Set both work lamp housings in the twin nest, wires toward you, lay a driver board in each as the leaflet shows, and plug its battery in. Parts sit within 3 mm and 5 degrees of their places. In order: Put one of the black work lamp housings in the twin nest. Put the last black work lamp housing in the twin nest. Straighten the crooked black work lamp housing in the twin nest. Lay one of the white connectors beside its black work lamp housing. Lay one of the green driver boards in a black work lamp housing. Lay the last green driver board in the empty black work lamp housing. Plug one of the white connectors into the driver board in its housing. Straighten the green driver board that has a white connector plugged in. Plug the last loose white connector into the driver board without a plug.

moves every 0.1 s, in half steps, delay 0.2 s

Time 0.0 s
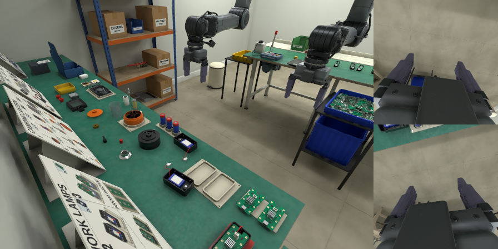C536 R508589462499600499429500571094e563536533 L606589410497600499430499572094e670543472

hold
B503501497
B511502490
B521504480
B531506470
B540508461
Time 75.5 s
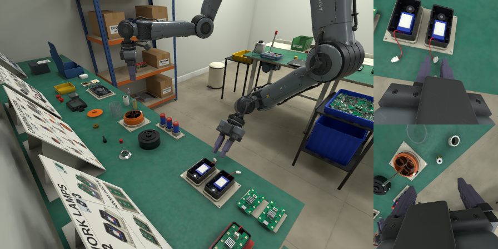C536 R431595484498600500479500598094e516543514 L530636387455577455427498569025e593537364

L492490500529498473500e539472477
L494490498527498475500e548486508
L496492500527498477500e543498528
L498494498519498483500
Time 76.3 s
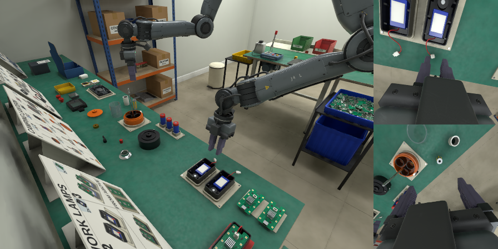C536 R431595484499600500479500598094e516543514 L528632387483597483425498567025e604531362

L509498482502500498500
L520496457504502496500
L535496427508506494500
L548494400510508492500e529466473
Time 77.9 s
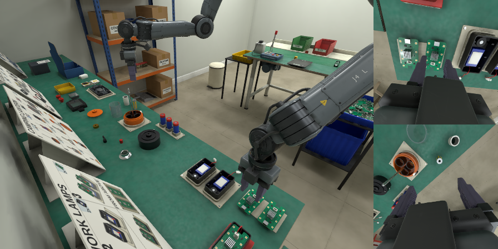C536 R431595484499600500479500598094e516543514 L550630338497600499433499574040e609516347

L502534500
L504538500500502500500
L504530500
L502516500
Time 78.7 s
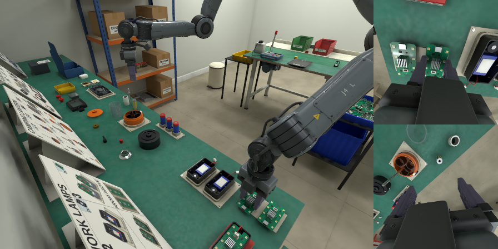C536 R431595484499600500479500598094e516543514 L551640338497600499433499574040e606521350

hold
hold
hold
hold
hold
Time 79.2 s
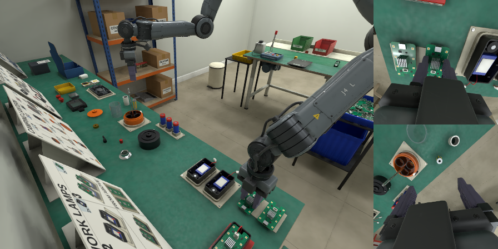C536 R431595484499600500479500598094e516543514 L551640338497600499433499574019e606521350

L500498500
L500484500
L500468500
L502458498
L502456498
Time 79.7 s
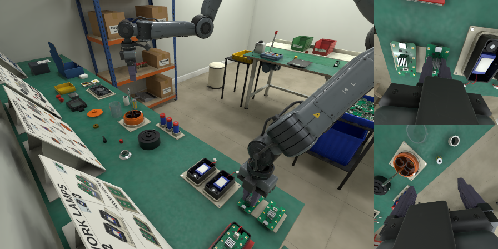C536 R431595484499600500479500598094e516543514 L551637338497600498433499574017e607519349

L500472500
hold
hold
L500500500
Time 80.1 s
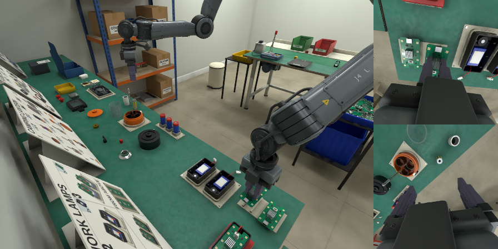C536 R431595484499600500479500598094e516543514 L551630338497600499433499574017e610515347

hold
hold
hold
L502500498
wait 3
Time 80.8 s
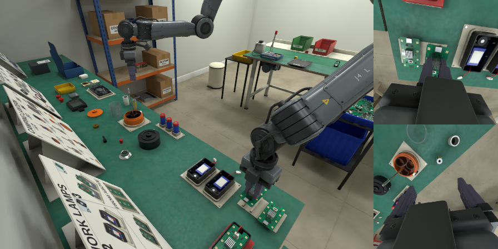C536 R431595484499600500479500598094e516543514 L551630338497600499433499574017e610515347

L478498511
L455496524500498500500
L431494539500496500500
L416496547500496500500
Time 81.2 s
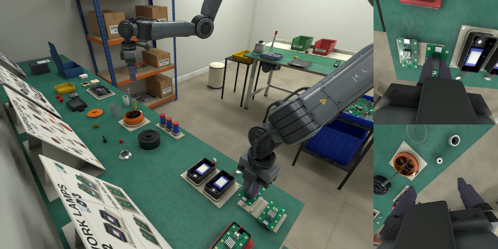C536 R431595484499600500479500598094e516543514 L546630340497600499433499574017e607518347

L410498555
L414500557502496500500
L420502553
L424504549500496500500
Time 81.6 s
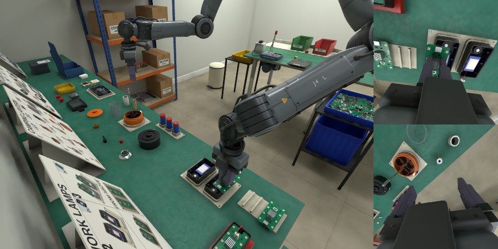C536 R431595484498600500479500598094e516543514 L527629352497600499430498572017e596528352

L433508540
L447512530
L467514519
L482512511
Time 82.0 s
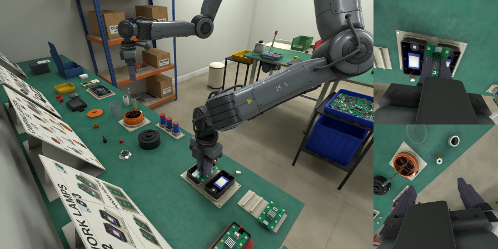C536 R431595484498600500479500598094e516543514 L513631361497600499429499571017e584536358

L492506504
hold
hold
hold
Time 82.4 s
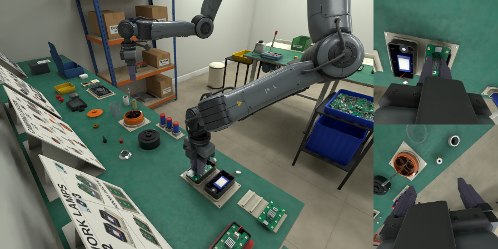C536 R431595484498600500479500598094e516543514 L510632363497600499429499571017e582537360

L504502502
L506504506
L512504512
L515502515
L509502516
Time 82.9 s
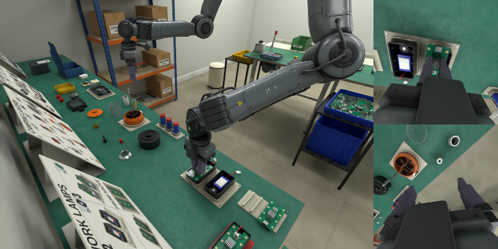C536 R431595484499600500479500598094e516543514 L511633364497600499429499571017e583537360

L501502514
L496504508
L496508500
L498508498
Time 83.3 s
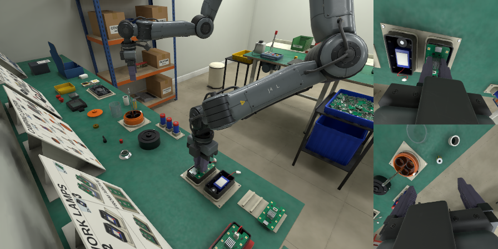C536 R431595484499600500479500598094e516543514 L513633367497600499429498571017e584537361

L500506500500500500515
L500504502500500500510
hold
hold
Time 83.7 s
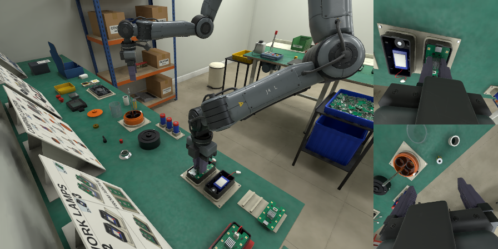C536 R431595484499600500479500598094e516543514 L512635367497600499429499571017e583537361

hold
hold
hold
hold
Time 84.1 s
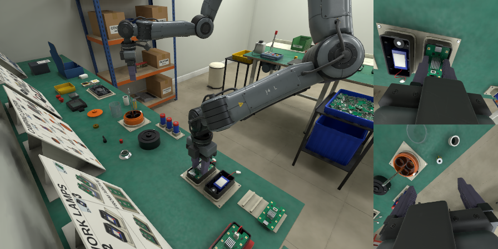C536 R431595484499600500479500598094e516543514 L512635367497600499429499571032e583537361

L500500500500500500506
hold
hold
L500482500e504494492
L502466496
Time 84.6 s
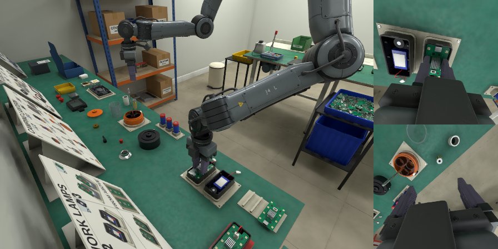C536 R431595484499600500479500598094e516543514 L512635367497600499429499571028e583537361

L517470481
L541486468500500500513
L564496454
L580500439
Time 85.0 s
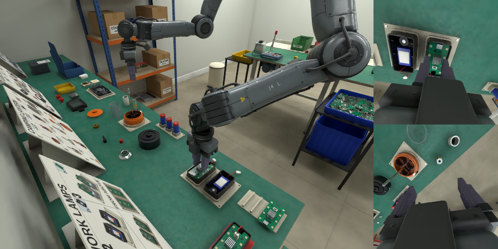C536 R431595484498600500479500598094e516543514 L515630364497600499429498571034e588534358

L585502429
L587502425
L589502427
L591504429
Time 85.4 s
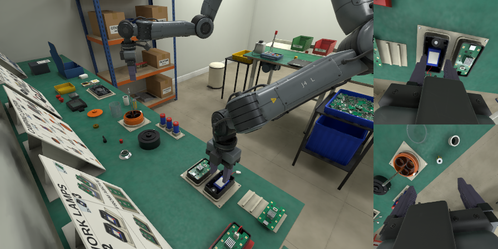C536 R431595484499600500479500598094e516543514 L533630350497600499429498571041e601524350

L594504433
L592504437
L574502447
L553500460
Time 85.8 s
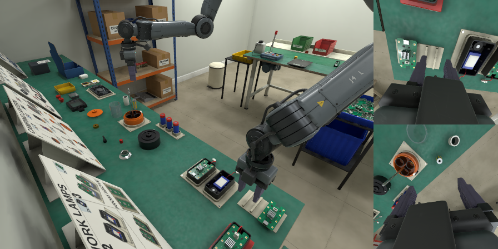C536 R431595484499600500479500598094e516543514 L553630335497600499429498571041e611513346

L525500477
L508500494
hold
hold
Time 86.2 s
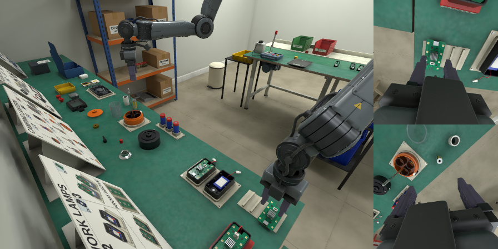C536 R431595484499600500479500598094e516543514 L563631327496600499429498571041e613510345

hold
hold
hold
L500500502
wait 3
L502512498
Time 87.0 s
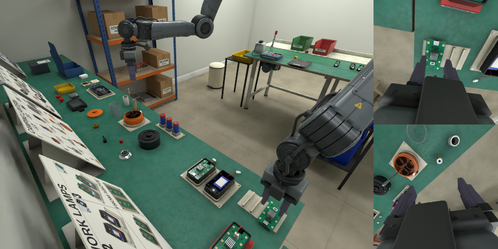C536 R431595484499600500479500598094e516543514 L563631327497600499429498571041e614510345

L504524498
L502534498
L500538496
L500530498
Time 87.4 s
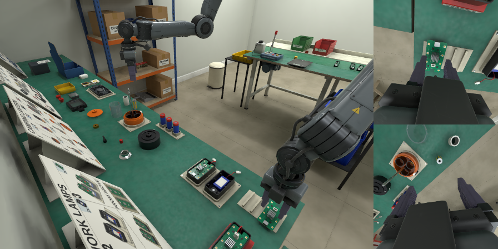C536 R431595484499600500479500598094e516543514 L564635327497600499429498571041e612513346

L500516500
hold
hold
L500500498500498500474
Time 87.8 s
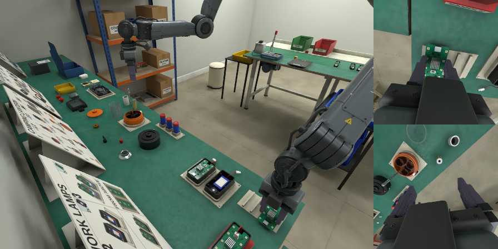C536 R431595484498600500479500598094e516543514 L563640327497600499429498571041e610516348

hold
hold
hold
hold
hold
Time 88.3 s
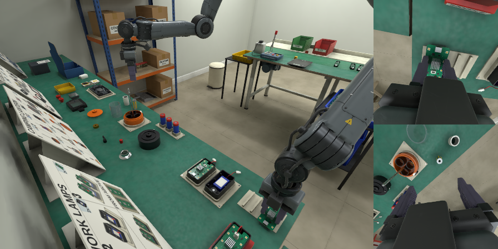C536 R431595484499600500479500598094e516543514 L563640327497600499429498570019e610516348

L500496500
L500484500500500500497
L500468500e511474486
L502458498e515464481
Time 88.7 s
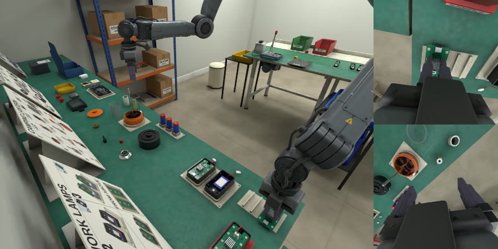C536 R431595484499600500479500598094e516543514 L563638327497600499429498570017e610515347

L500456496
L500472500
hold
hold
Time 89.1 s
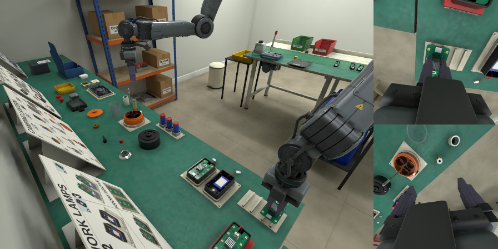C536 R431595484499600500479500598094e516543514 L563630326497600499429499570017e613509344

hold
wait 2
L502500498
hold
hold
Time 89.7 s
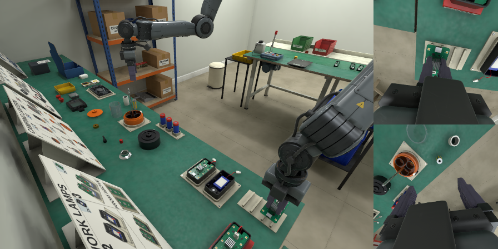C536 R431595484499600500479500598094e516543514 L564630326497600499429498570017e613509344

hold
L480496511
L459494524
L435496534
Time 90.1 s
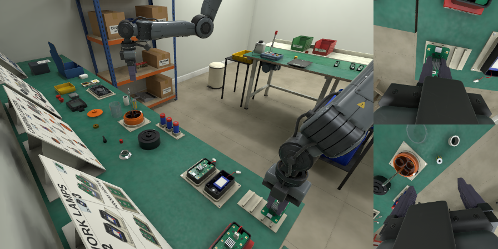C536 R431595484499600500479500598094e516543514 L562630327497600499429498570017e613509344

L422498543
L418498547
L422500545
L423502541
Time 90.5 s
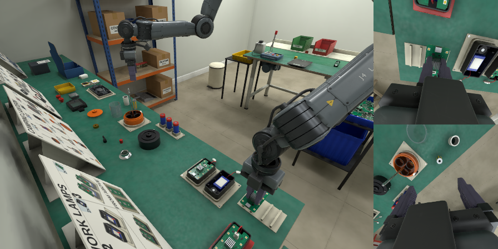C536 R431595484498600500479500598094e516543514 L546629336497600499429498570017e606517346

L425504539
L437508532
L453510526
L471510517
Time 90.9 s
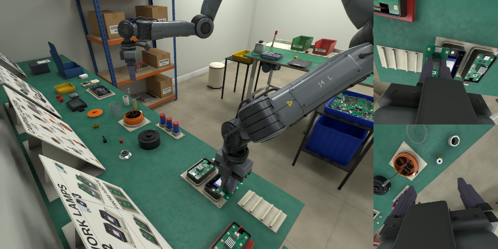C536 R431595484498600500479500598094e516543514 L530630345497600499429498570017e596525349

L484510513
L494508506
hold
hold
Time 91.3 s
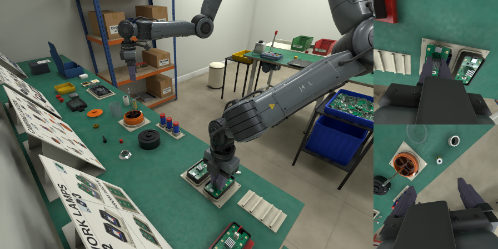C536 R431595484498600500479500598094e516543514 L526632348497600499429499570017e592528351

hold
L502502502
L506506506
L513506514
L515504517
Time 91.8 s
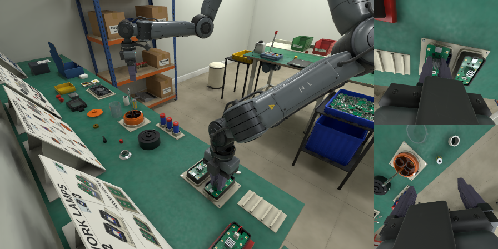C536 R431595484499600500479500598094e516543514 L526633348497600499429498570017e593528352

L509502516
L499502514
L494506510
R500500500 L496508504
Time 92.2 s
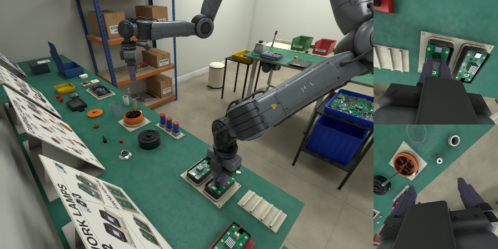C536 R431595484499600500479500598094e516543514 L528633352497600499429498570017e595529353

L500508500
L500508500498500500510
hold
hold
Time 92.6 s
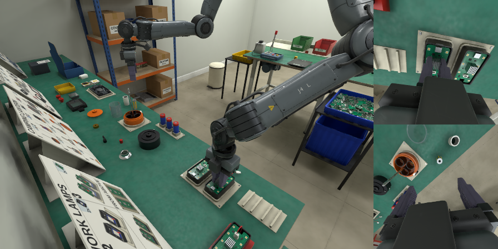C536 R431595484499600500479500598094e516543514 L528635352497600498429499570017e594530353

hold
hold
hold
hold
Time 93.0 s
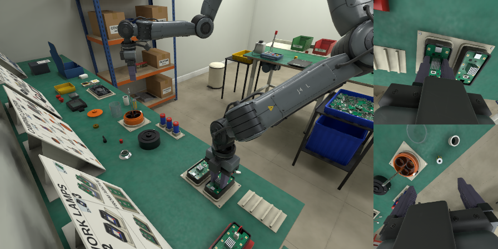C536 R431595484499600500479500598094e516543514 L527635352497600498429499570027e594530354

hold
L502484500
L504468502502502500503
L512468512504518496500
L525480525506540492500
L542494543508562488500
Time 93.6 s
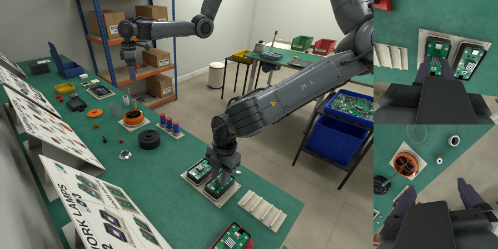C536 R431595484499600500479500598094e516543514 L529630353498600499433499574027e595528352

L558502554509580484496
L562508558507584482500
L558514554503576482500
L544526542501554486506
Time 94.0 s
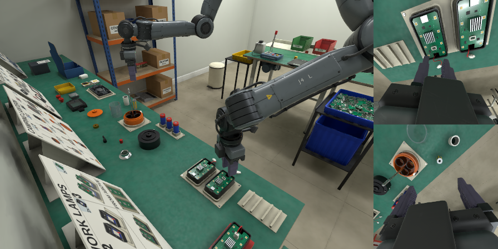C536 R431595484499600500479500598094e516543514 L540630364510599503483499598030e594525348

L525534527500528492500
L513522514500512496500
L504506504
hold
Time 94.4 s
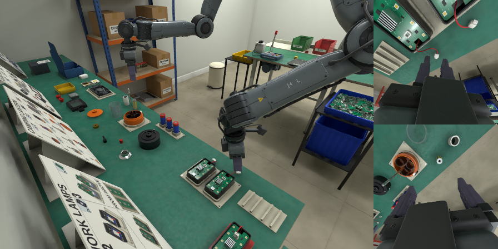C536 R431595484499600500479500598094e516543514 L547636370518598499510499599026e592527350

hold
hold
hold
L504508500500500500496
L508518500
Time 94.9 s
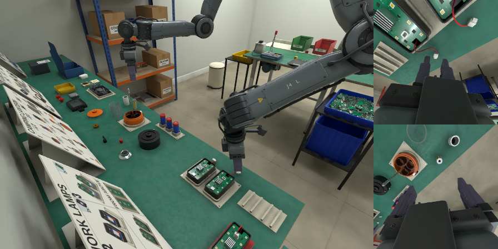C536 R431595484499600500479500598094e516543514 L547636370518598499510499599026e592527350

L508528502
L506530502500500500506
L504522502
L502514500500500502484
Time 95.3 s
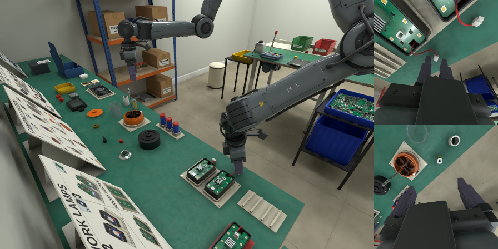C536 R431595484499600500479500598094e516543514 L548641370518598499511499599022e592529351

hold
hold
hold
hold
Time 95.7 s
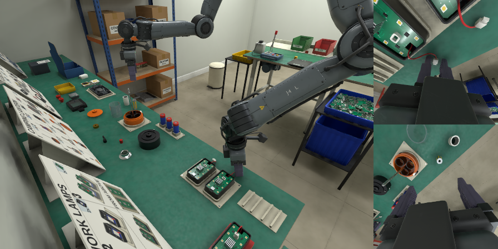C536 R431595484499600500479500598094e516543514 L549643370517599499511499599010e592529352

hold
L500500500500498500496
L500498502500490510500
L500496502501478522500
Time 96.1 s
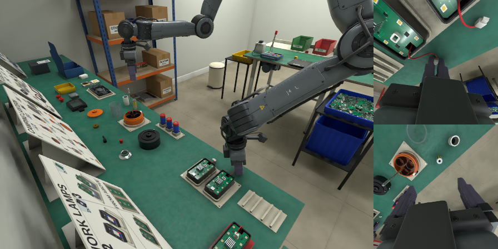C536 R431595484499600500479500598094e516543514 L549643370517599499510499599010e592529352

L500496502499466534500
L496496502496458544500
L494496502492454548500
L494496502488454548500
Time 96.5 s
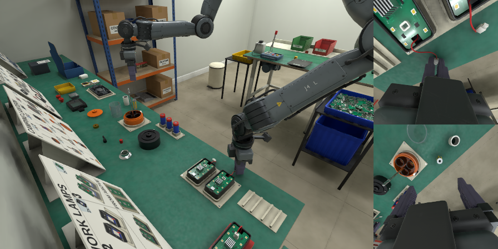C536 R431595484499600500479500598094e516543513 L549642371494600500486500599010e604522350

L494496502484454547500
L494494500478454547500
L494494498474458547500
L494496498468464547500
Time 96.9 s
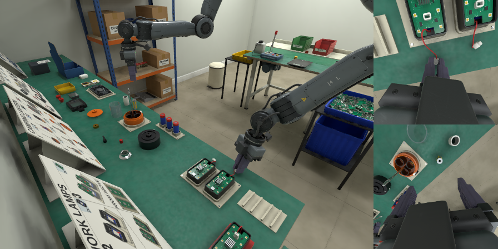C536 R431595484499600500479500598094e516543513 L548642372463591481453499588010e616522359

L494496496462468547500e498560614
L494494496460474548500
L492494496460482546500
L492496496461488539500
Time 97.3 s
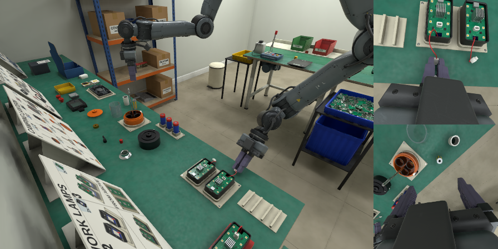C536 R431595484499600500479500598094e516543514 L547642371443564449433499574010e617534382

L494500500473494527500e441542596
L498502502485498515500
L502502500492500506500
hold
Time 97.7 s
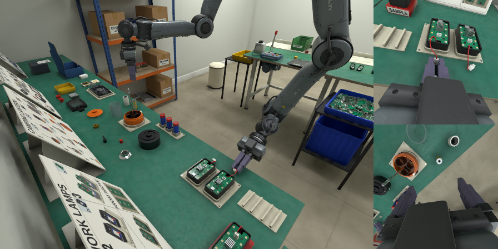C536 R431595484498600500479500598094e516543514 L546642371435539435429499571010e606542402

hold
hold
L500500500500500500515
hold
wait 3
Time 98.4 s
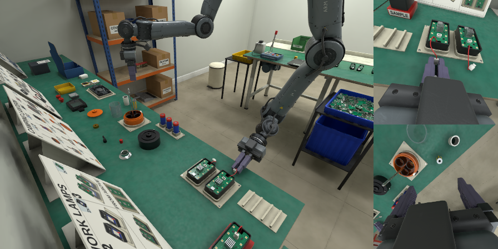C536 R431595484499600500479500598094e516543514 L546642371434537435430499571010e604543403

hold
hold
L504494504502500500500
L506490506504500496500
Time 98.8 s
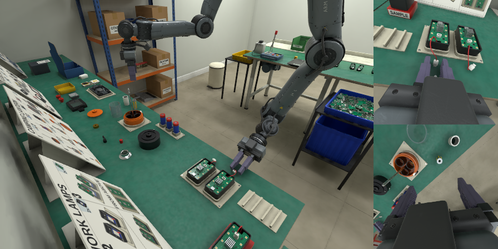C536 R431595484499600500479500598094e516543514 L546642371434537435430499571025e604543403

L506490502515500485500
L502492502529500473500
L502494498541500460500e560448394
L498498500548500452500
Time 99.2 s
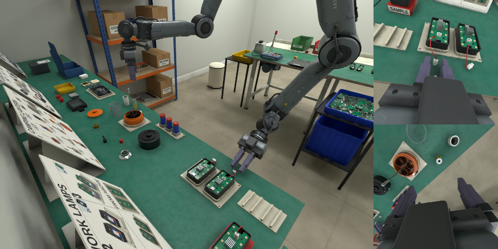C536 R431595484499600500479500598094e516543514 L547640372440552440429499570025e615537393

L494496500548502454500
L494496500543502460500
L496498498539500463500
L498498498535500467500
